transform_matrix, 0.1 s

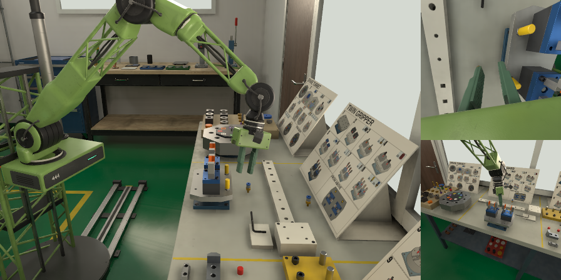R 914 9 82, -8 -27 -96, -74 -62 24, 28. Camera 1154 -875 535, -35 87 -35, 93 37 0
matrix: 0.663 -0.744 -0.084 0.914 -0.734 -0.624 -0.267 0.009 0.147 0.239 -0.960 0.082; gripper: 0.028

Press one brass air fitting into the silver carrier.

matrix: 0.807 -0.587 0.061 0.919 -0.572 -0.803 -0.166 0.026 0.146 0.099 -0.984 0.068
